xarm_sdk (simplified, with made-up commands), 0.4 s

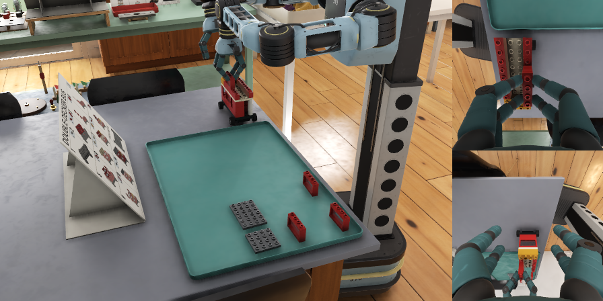R 471 -241 918, -8 34 -94, -97 -22 1, 80, tips 19 -48 131, 19 48 131, -19 48 131, -19 -48 131. L 448 -35 915, 0 -2 -100, 98 20 -1, 10, tips 19 13 130, 19 -14 130, -19 -13 130, -19 13 130. Base. Camera 574 1417 1510, -6 -85 -52, -100 9 -3
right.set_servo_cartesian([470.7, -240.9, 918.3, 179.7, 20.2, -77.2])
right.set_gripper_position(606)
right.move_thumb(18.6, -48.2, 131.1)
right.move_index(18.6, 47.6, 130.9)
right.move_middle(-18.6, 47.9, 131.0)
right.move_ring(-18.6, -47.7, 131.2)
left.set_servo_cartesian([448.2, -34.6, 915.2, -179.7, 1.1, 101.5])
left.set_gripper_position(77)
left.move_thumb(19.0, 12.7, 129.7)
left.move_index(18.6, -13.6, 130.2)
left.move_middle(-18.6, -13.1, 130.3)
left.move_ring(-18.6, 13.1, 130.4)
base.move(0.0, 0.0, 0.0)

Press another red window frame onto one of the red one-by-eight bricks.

right.set_servo_cartesian([470.8, -241.1, 918.1, 179.7, 20.1, -77.2])
right.set_gripper_position(608)
right.move_thumb(18.6, -48.5, 131.0)
right.move_index(18.6, 47.8, 131.1)
right.move_middle(-18.6, 48.0, 130.8)
right.move_ring(-18.6, -47.4, 131.0)
left.set_servo_cartesian([447.8, -34.8, 913.1, -179.6, 1.0, 101.5])
left.set_gripper_position(201)
left.move_thumb(19.0, 21.8, 130.8)
left.move_index(18.6, -22.0, 130.3)
left.move_middle(-18.6, -22.0, 130.4)
left.move_ring(-18.6, 22.3, 130.5)
base.move(-0.1, 0.1, 0.0)
